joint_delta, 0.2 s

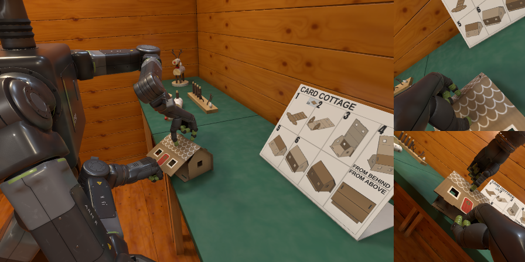R joints 22 29 -94 132 -47 -83 75, 258 13 16, 47 17 -87, 81 30 50, 0, tips 35 68 98, 21 43 63, 5 41 64, -10 38 59, -22 37 55. L joints 89 28 -100 129 49 -99 116, 374 71 114, -4 -1 -100, -97 -24 4, 30, tips 15 -15 124, 15 -77 125, 6 -44 74, -10 -40 66, -21 -39 60. Torso joints 294. Base. Camera 197 -636 503, 27 86 -44, 95 -32 -4

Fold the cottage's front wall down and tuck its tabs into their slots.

R481514475503432508516500t500498502i500499500m500499499r500500499l500500500 L497499500507499492509501t500500500i500500500m500500499r500500499l500500499 B500500500
